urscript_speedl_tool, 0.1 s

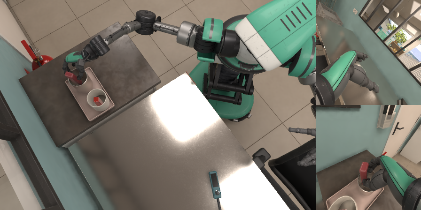R -372 1040 411, -23 86 -45, -91 -2 41, 29, tips 15 25 124, 23 70 126, 6 68 125, -10 43 56, -22 42 51. L 480 913 93, -97 18 -17, -18 -2 98, 96, tips 15 12 123, 21 -106 124, 4 -106 125, -13 -107 122, -28 -104 102. Camera 1194, -1 97 26, 100 1 0

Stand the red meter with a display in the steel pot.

speedl(in_tool([-0.003, -0.001, 0.011, 0.00, 0.00, 0.00]), a=5) # right
rq_move(216) # right
set_thumb([0.000, 0.000, 0.000]) # right
set_index([0.000, 0.000, 0.000]) # right
set_middle([0.000, 0.000, 0.000]) # right
set_ring([0.000, 0.000, 0.000]) # right
set_little([0.000, 0.000, 0.000]) # right
speedl(in_tool([0.000, 0.000, 0.000, 0.00, 0.00, 0.00]), a=5) # left
rq_move(0) # left
set_thumb([0.000, 0.000, 0.000]) # left
set_index([0.000, 0.000, 0.000]) # left
set_middle([0.000, 0.000, 0.000]) # left
set_ring([0.000, 0.000, 0.000]) # left
set_little([0.000, 0.000, 0.000]) # left
